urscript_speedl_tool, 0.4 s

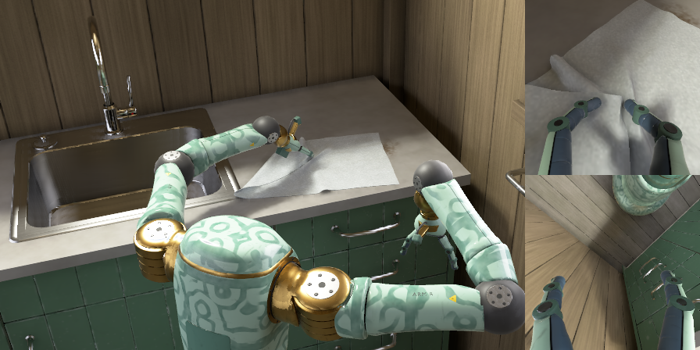R 247 870 1094, 0 100 0, -86 0 51, 83, tips 0 -50 96, 0 49 97. L 43 926 1612, 54 67 50, 68 0 -73, 20, tips 0 16 96, 0 -15 97. Camera 1856, -4 52 85, 100 7 0

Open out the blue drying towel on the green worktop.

speedl(in_tool([0.000, 0.000, 0.000, 0.00, 0.00, 0.00]), a=5) # right
rq_move(0) # right
set_thumb([0.000, 0.000, 0.000]) # right
set_index([0.000, 0.000, 0.000]) # right
speedl(in_tool([-0.010, 0.004, 0.010, 0.00, 0.00, 0.00]), a=5) # left
rq_move(193) # left
set_thumb([0.000, 0.000, 0.000]) # left
set_index([0.000, 0.000, 0.000]) # left
